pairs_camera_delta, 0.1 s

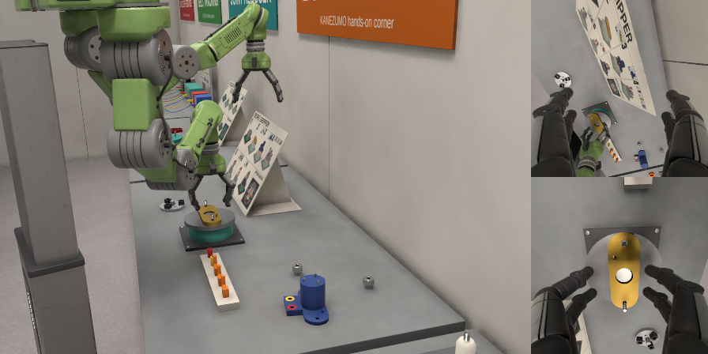R -157 73 1575, 3 95 30, -97 10 -23, 72, tips 18 -44 147, 18 44 146, -18 43 146, -18 -43 147. L -25 -258 1766, 4 95 30, 99 0 -12, 126, tips 18 74 147, 18 -74 147, -18 -74 147, -18 74 147. Base. Camera 645, -3 -95 -30

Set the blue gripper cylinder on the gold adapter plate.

R: position x=+39 y=-5 z=-6 rotation rx=-0.1 ry=+0.7 rz=+0.3 grip=+6 thumb thumb_x=+0 thumb_y=-3 thumb_z=+0 index index_x=+0 index_y=+3 index_z=+0 middle middle_x=+0 middle_y=+3 middle_z=+0 ring ring_x=+0 ring_y=-3 ring_z=-1 | L: position x=+0 y=+0 z=+0
